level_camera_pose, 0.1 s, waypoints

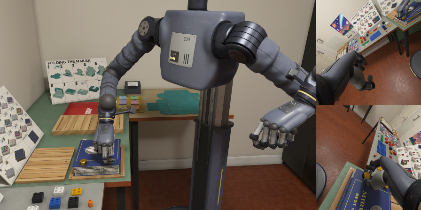R -177 559 893, 0 100 0, 1 0 -100, 17, tips 14 31 124, 25 63 125, 6 63 125, -10 42 56, -22 42 51. L 288 327 576, 0 100 0, 98 0 21, 22, tips 16 -21 107, 17 -73 108, 6 -44 74, -10 -40 66, -21 -39 60. Base. Camera 631, 1 35 94, 100 -2 0
R456640473500600500501500400017t500500500i500500500m500500500r500500500l500500500 L572582394500600500598500521022t500500500i500500500m500500500r500500500l500500500 B500500500

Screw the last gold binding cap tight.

R456640473500600500433500426002t502517494i498492498m500492497l501499500 L572582394500600500598500520022r500500499l499499499
